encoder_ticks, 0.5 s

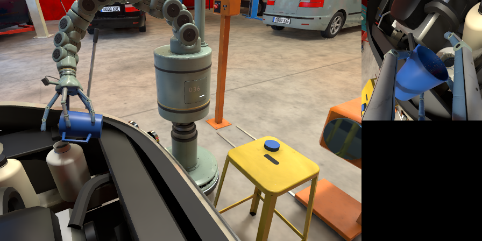R joints 104 22 -4 18 60 19 62, 182 -567 822, 68 -14 -72, -67 29 -68, 115, tips 0 -44 198, 95 -31 192, 34 47 199, -52 71 194, -80 -26 194. Torso joints 107. Camera 1031 -540 1271, -77 39 -51, 46 89 -2
3228,2297,2006,2254,2732,2263,2751,115,0,-44,198,95,-31,192,34,47,199,-52,71,194,-80,-26,194,107

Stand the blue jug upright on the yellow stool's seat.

3259,2257,1977,2292,2801,2268,2435,100,0,-22,194,95,-31,192,23,31,198,-41,56,197,-74,-21,196,106
